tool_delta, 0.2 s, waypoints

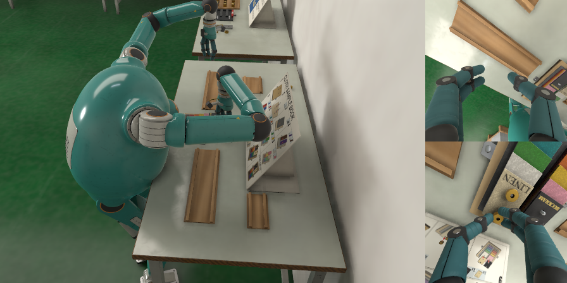R 59 902 1203, 1 100 1, -46 0 89, 9, tips 0 -13 145, 12 11 146, -12 16 146. L -8 770 1578, 0 100 0, 44 0 -90, 40, tips 0 29 145, 12 -28 146, -12 -28 146. Base. Camera 1813, 1 64 77, 100 -1 0

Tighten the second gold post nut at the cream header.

R500500500500500551491t500510496i500495498m500491497 L500500500500500500499t500500500i500500500m500500500
